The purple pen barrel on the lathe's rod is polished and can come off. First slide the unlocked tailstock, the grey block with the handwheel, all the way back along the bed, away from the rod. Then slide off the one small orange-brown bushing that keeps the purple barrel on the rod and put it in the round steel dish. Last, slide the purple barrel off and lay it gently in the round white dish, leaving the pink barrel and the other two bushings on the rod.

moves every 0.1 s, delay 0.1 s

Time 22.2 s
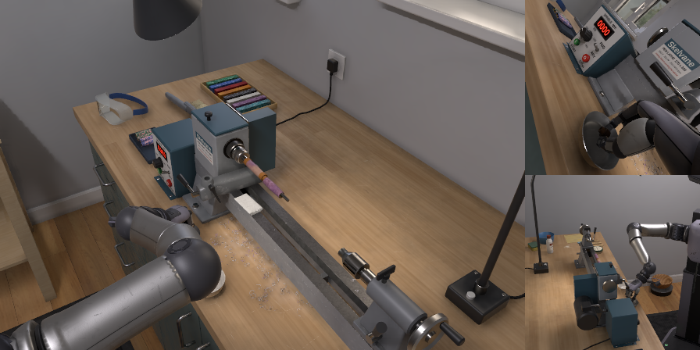C537 R454695452514596522552474581005t513526605i513550606m506537556r492536548e475631365

R501508502
R501508502
R500508501
R499501500
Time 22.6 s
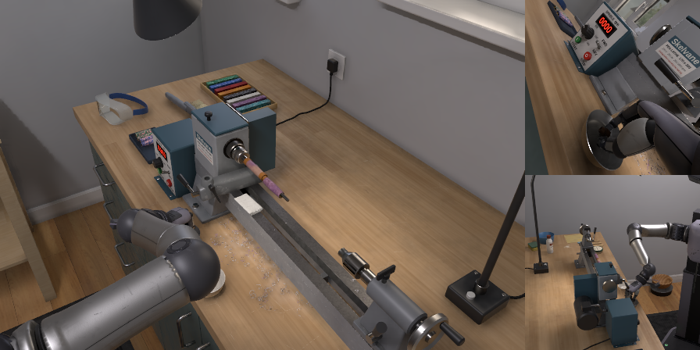C537 R454697452514596522553473581005t513526605i513550606m506537556r492536548e474632366

hold
hold
hold
hold
R500501500
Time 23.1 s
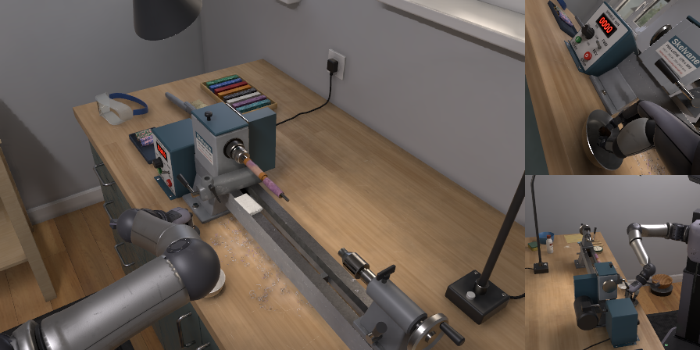C537 R454697452514596522553474581004t513527605i513551606m506537556r492536548e474632366

Rt500504499i500495499
Rt500501500i500499500
Rt500499500i500501500
Rt500497500i500502500
R500501500t500496500i500503500
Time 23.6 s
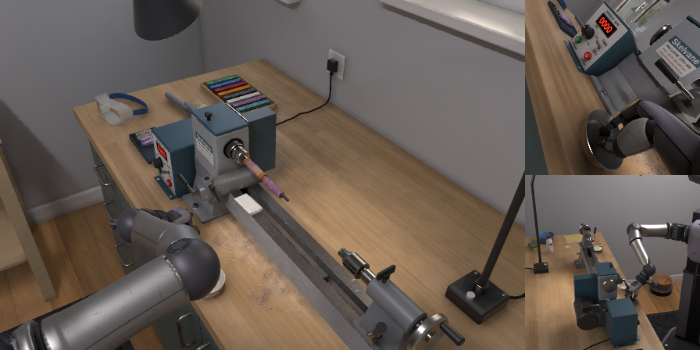C537 R454697452514596522552474581006t513526605i513553606m506537556r492536548e474632366

hold
Rt500496500
hold
hold
R499501500t500497500
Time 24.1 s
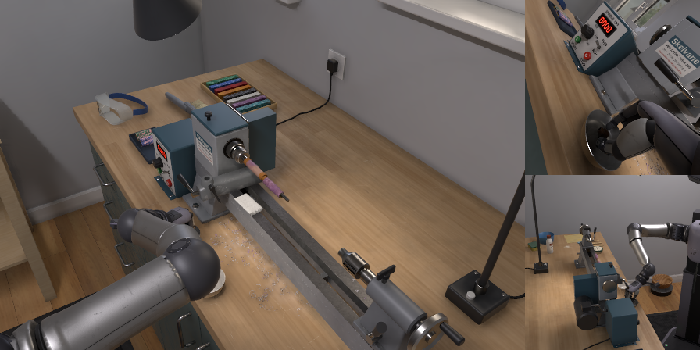C537 R454697452514596522553474581010t513523604i513555606m506537556r492536548e474632366

Rt500495500i500503499m500500501r500499501
R499499501t500495500m500499503r500499504
R500496501t500494501m500498503
R500490501m500499503r500499505
R500482499t500498500i500502500m500501504
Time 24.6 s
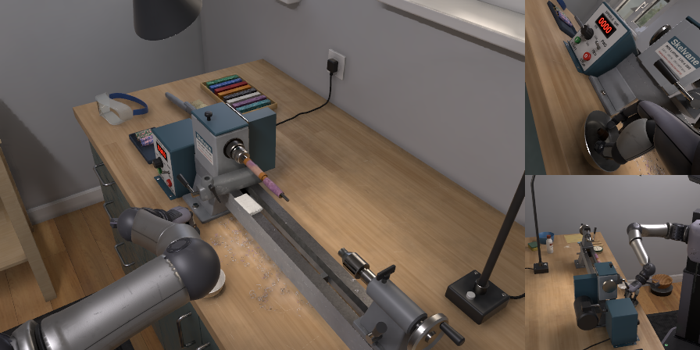C537 R454696453514596522552474581016t513518605i513558605m506535558r492535552e474632366

R500472495t500501500r500499503
R502463490i500502500
R505456481500503499500
R508452472501506498500t499500500i500501500
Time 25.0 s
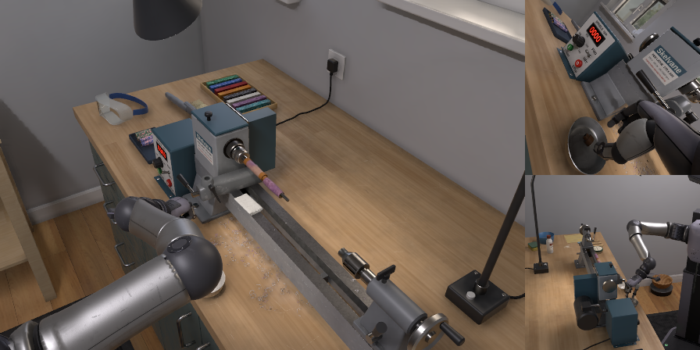C537 R455685450514596522553473581018t513518605i513560605m506537562r492533555e476627361

R510450466502509498500t500499500e513485467
R512449463502510497500i500501500m500500501e513490466
R515448463502510497500
R519448464502510497500t500499500i500501500
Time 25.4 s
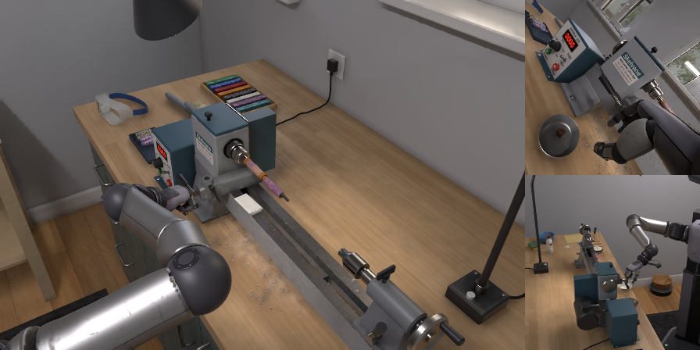C537 R459668439519595523560470574019t513518605i513561605m506537562r492533555e480623350

R524448467502510497500
R529450470502510497500t500499500i500501500
R536453475502510497500t500499500
R543457481502510497500
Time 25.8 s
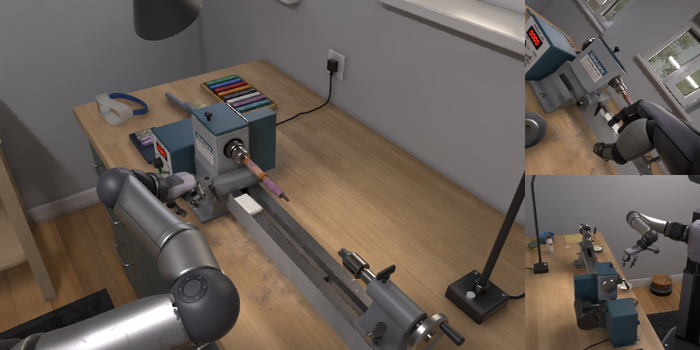C537 R466653430524594523566466567020t513517605i513562605m506537563r492533555e483621341

R551464490503510497500
R556471498503510497500
R559480507503510497500
R559488513502509497500
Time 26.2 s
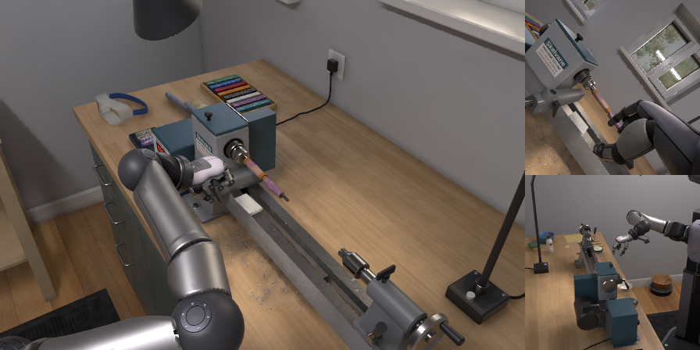C537 R483641426529593523572463559020t513516605i513562605m506537563r492533555e484623334

R554495517502508497500
R545500517502507498500
R533502514502506498500
R521503510
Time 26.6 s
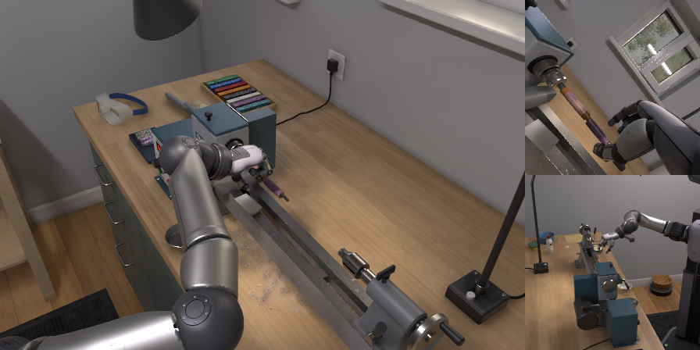C537 R501639431533592522576460551021t513516605i513562605m506537563r492533555e484622335

hold
hold
R500501501
hold
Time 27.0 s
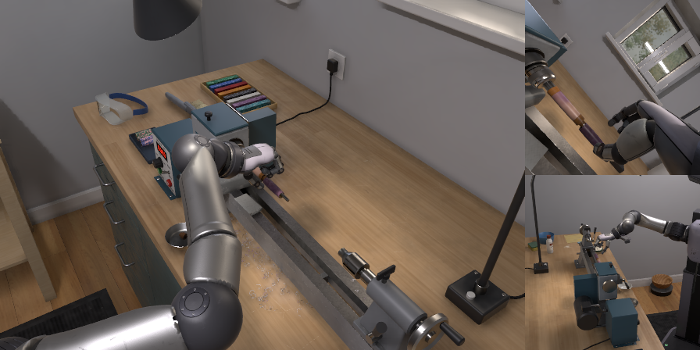C537 R505639433535591522577459549021t513516605i513562605m506537563r492533555e484622337

hold
R500504501t500501500i500499500
R501507502t500503500i500497500
R502513503t500505499i500496499m500500499
R503517504t500503500i500497500m499500500
R503517504t500503500i500498500
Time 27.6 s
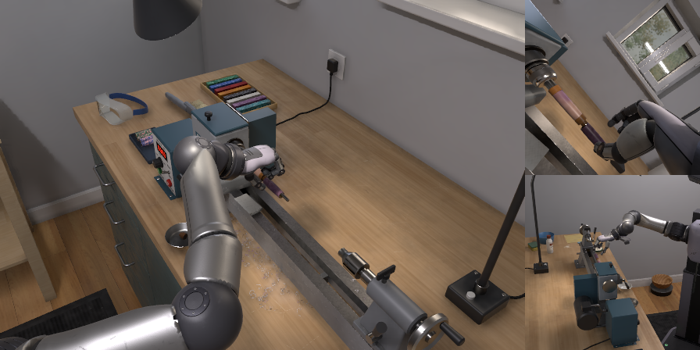C537 R505642434535591522577459549016t513520604i513559605m506537562r492533555e484622338

R503515504t500505499i500496499m500500498r500500498
Rt500501500i500499500m501500500r500501500
R500505501t500499500
Rm500500501r500500501
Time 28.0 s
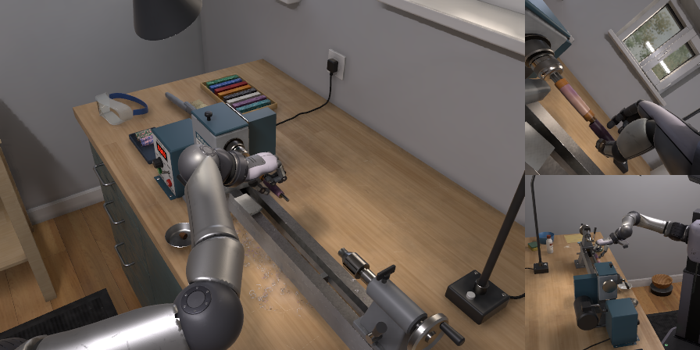C537 R507646435535591522577459549011t513523604i513557604m505537561r492534554e484623338

Rt500503500i500498500
Ri500496500
Rt500505500
Rt500504500i500496500
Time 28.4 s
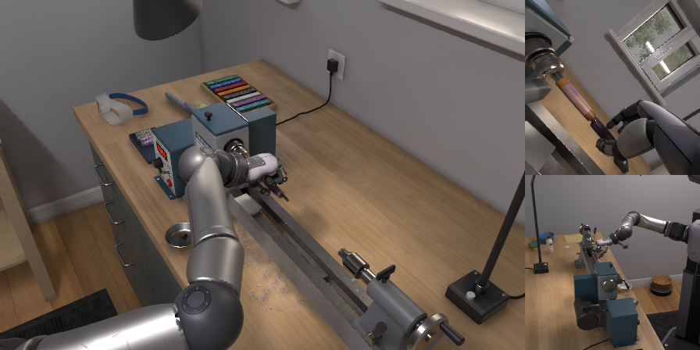C537 R507646435535591522577459549008t513525604i513555605m505537562r492534555e484623338

Rt500503500i500496500
Rt500503500i500496500
Rt500501500i500499500
Rt500505498i500495498m500500499r500500498
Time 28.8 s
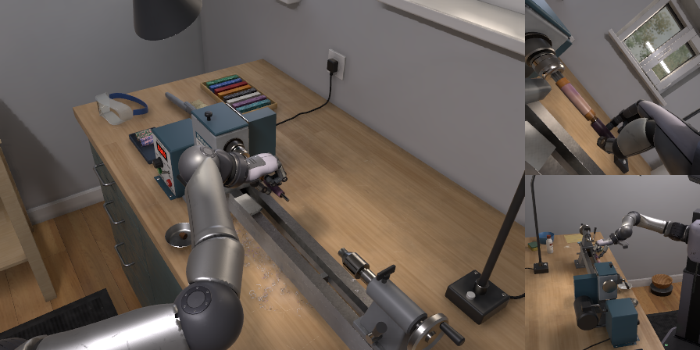C537 R507646435535591522577459549006t513526605i513553606m505537562r492534555e484623338

Ri501495498m500500497
Rt500507498i501493498r500500497
Ri501494499m500500497
Rm500500497r500500498
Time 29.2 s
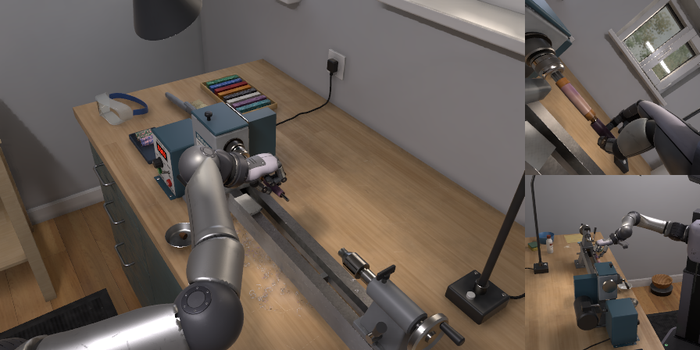C537 R507646435535591522577459549004t512527604i513552605m505537559r492534553e484623338

Rr500500498
Rm500500497r500500498
hold
R501501498
R504501494t501506499r500501499
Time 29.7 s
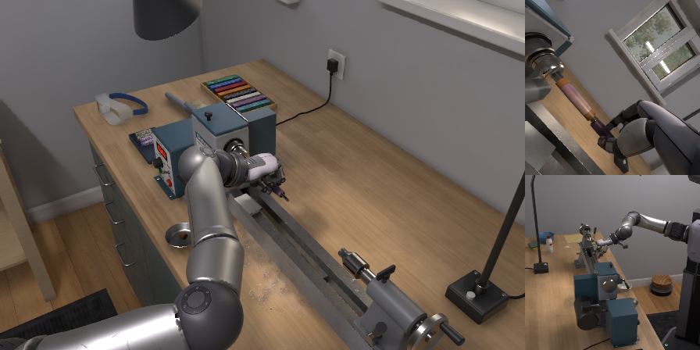C537 R507646435535591522577459549004t512527604i513552605m506537556r492534550e484623338

R508501487
R512501480
R516501474
R517501472
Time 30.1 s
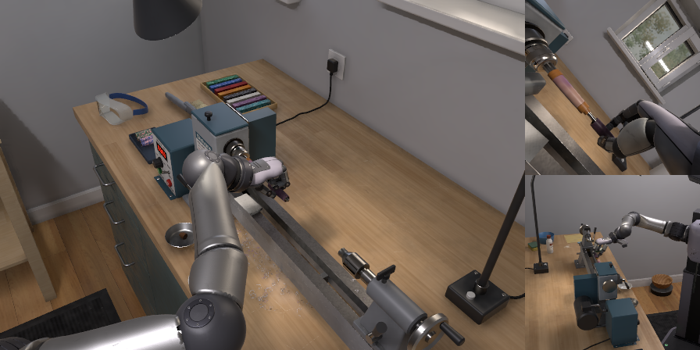C537 R510646430535591522577459549004t513527604i513552605m506537555r492535549e485626333

R518501471
R518501471
R518501471
R518501471
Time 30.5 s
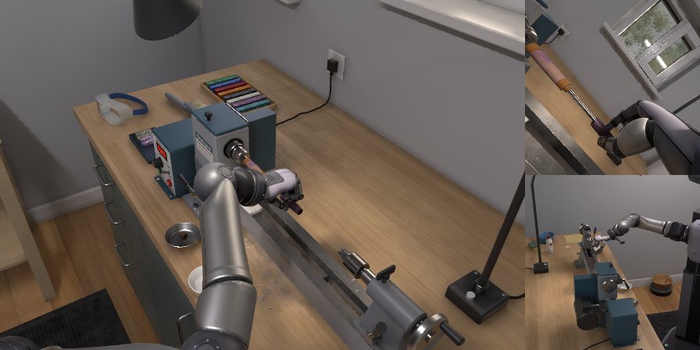C537 R515646421535591522577459549004t513527604i513552605m506537555r492535549e486631326

R512501473
R503502477
R488503484500498500500
R472505491499496500500
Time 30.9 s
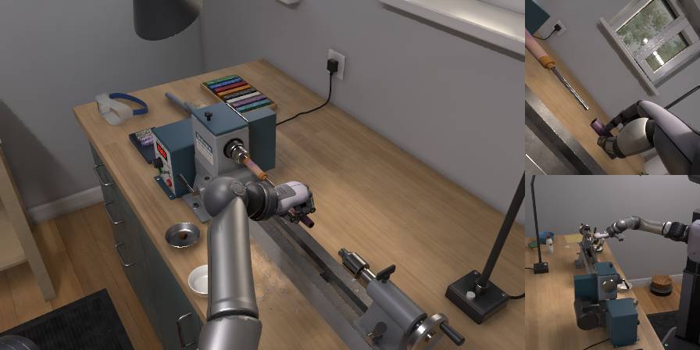C537 R519646413535591523577458549004t513527604i513552605m506537555r492535549e487637318

R456508496499493501500
R444511498499491501500
R438516499499489501500
R436522500499488502500
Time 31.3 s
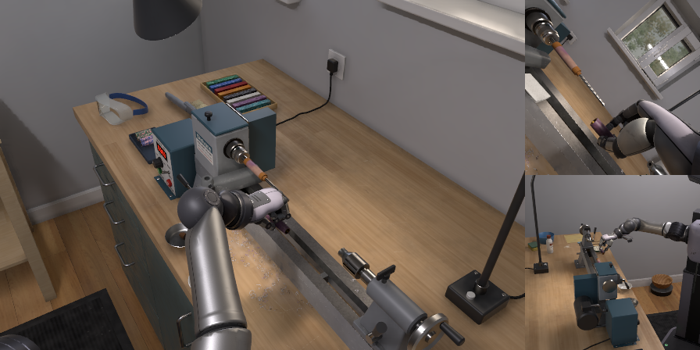C537 R505649411533591525573459555004t513527604i513552605m506537555r492535549e486641315

R439530502498489502500
R443538503497491503500
R449546505496494504500
R456552506495495505500
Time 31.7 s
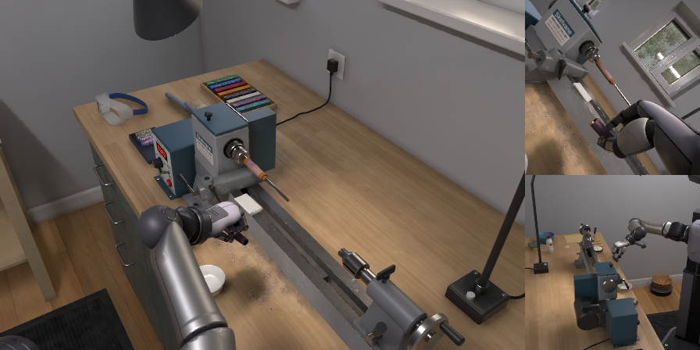C537 R484660412527593526566463565004t513527604i513552605m506537555r492535549e486641316

R464556506495496505500
R472557506495496505500
R479554506496496504500
R484549506496497504500
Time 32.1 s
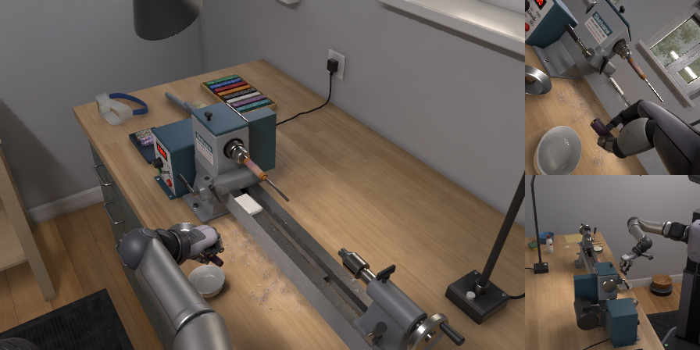C537 R474676414522595522565469569004t513527604i513552605m506537555r492535549e487638320

R489541505497497503500
R493531504497498503500e501501511
R496520503e500502506
hold
